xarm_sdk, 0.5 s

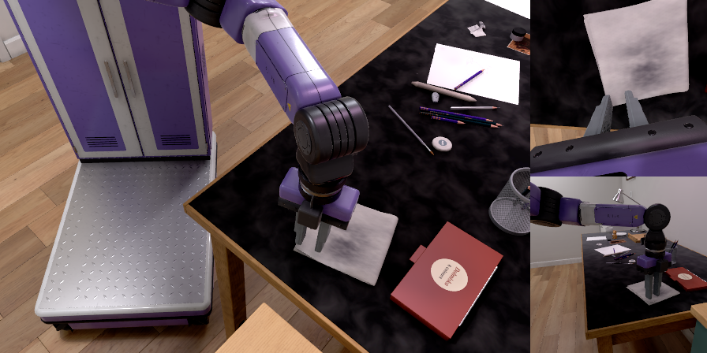R 521 487 785, -1 0 -100, 46 89 -1, 24. Camera 920 382 1436, -64 4 -77, 5 100 1
arm.set_servo_cartesian([520.7, 486.5, 785.0, -179.7, -0.2, 152.6])
arm.set_gripper_position(185)

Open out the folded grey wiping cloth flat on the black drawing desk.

arm.set_servo_cartesian([521.8, 488.4, 768.9, -179.8, -0.2, 152.6])
